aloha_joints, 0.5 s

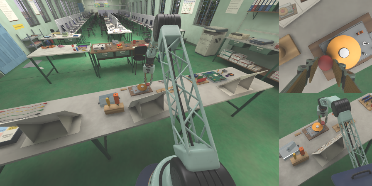R joints 12 56 77 -1 46 -155, 949 -200 96, 1 -1 -100, 60 80 0, 49. Torso joints 155. Camera 59 186 810, 70 -22 -68, -29 -96 0
[0.211, 0.984, 1.349, -0.013, 0.800, -2.701, 0.28, 0.155]

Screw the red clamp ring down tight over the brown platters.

[0.136, 0.982, 1.363, -0.001, 0.799, -2.746, 0.22, 0.155]
